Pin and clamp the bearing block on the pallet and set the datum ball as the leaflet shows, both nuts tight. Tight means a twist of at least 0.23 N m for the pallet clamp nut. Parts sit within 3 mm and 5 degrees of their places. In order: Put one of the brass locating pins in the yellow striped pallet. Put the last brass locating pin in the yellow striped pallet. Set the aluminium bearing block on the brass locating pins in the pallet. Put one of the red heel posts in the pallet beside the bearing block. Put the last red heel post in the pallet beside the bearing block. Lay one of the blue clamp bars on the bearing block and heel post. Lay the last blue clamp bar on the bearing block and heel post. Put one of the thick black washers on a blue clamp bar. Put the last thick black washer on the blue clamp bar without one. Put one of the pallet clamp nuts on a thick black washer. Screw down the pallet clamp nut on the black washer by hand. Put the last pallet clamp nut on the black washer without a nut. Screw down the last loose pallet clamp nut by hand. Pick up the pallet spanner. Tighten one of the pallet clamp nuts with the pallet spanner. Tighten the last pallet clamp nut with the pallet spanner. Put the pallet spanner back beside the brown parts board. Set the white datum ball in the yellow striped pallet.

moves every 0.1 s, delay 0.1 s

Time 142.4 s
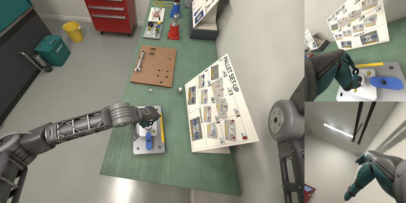C560 R549477343487538592505408538096t515488623i521606624m504606625r487607622e581567275 L497650310501600500417500445009t518471606i518437608m506455564r490458557e390608267 E506560

B468501500
B477501500
B488500500
hold
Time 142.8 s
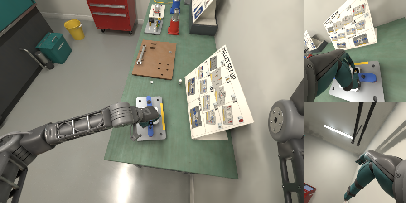C560 R549477343487538592505408538096t515488623i521606624m504606625r487607622e582567278 L497650310501600500417500445009t518471606i518437608m506455564r490458557e390608269 E506560

hold
hold
Lt500498499i501506497
hold
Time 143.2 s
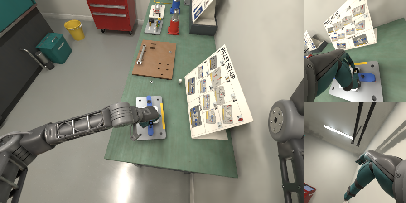C560 R549477343487538592505408538096t515488623i521606624m504606625r487607622e582567278 L497650310501600500417500445009t518471606i518437608m506455564r490458557e390608269 E506560

hold
hold
L499507499
L498513498
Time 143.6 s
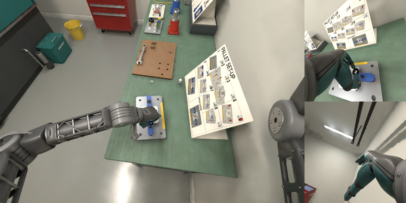C560 R549477343487538592505408538096t515488623i521606624m504606625r487607622e582567278 L497650310501600500417501445009t518471607i518437608m506455564r490458557e390608269 E506560

L498516498
L499514499
L500509500
hold
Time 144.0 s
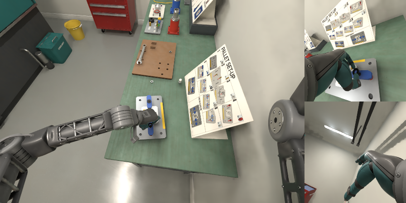C560 R549477343487538592505408538096t515488623i521606624m504606625r487607622e582567278 L496656309501600500417500445009t518471607i518437608m506455564r490458557e390610268 E506560

hold
hold
L500501500501499500500
L500501500503499500500
L501502500503500499500
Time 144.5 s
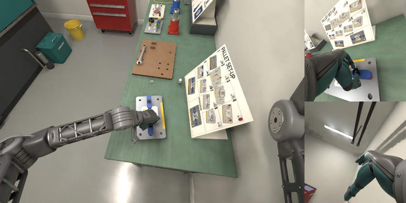C560 R549477343487538592505408538096t515488623i521606624m504606625r487607622e582567278 L496657309501600501417501444009t518471607i518437608m506455564r490458557e390611267 E506560

L500504500
L500505500
L500505500
L500505500
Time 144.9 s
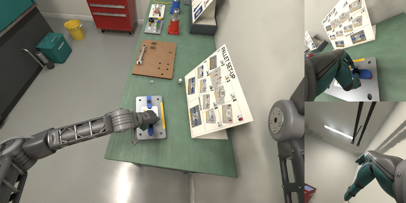C560 R549477343487538592505408538096t515488623i521606624m504606625r487607622e582567278 L497658309501600503417503445009t518471607i518437608m506455564r490458557e390611266 E506560

L500506500
L500506500
L500505500
L500503500
